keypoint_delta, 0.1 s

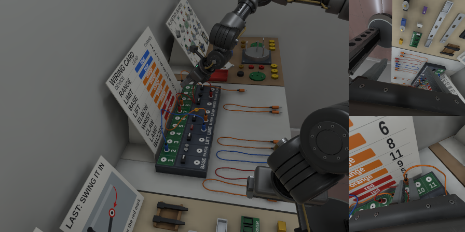R -6 630 997, -64 70 33, 46 0 89, 11. L 172 496 338, 10 91 41, -97 0 23, 100. Base. Camera 739, -5 63 78, 100 8 0

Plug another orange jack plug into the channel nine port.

R501523501505500509494500489 L500499501500501500500501500 B500500500
